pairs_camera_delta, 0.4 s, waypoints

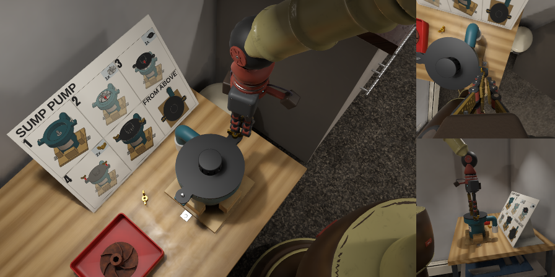R 76 -28 824, 1 43 90, 39 -83 40, 4. Camera 942, -1 -44 -90

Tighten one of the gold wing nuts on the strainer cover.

position x=-15 y=+2 z=+0 rotation rx=-0.1 ry=+0.1 rz=+0.0 grip=+27
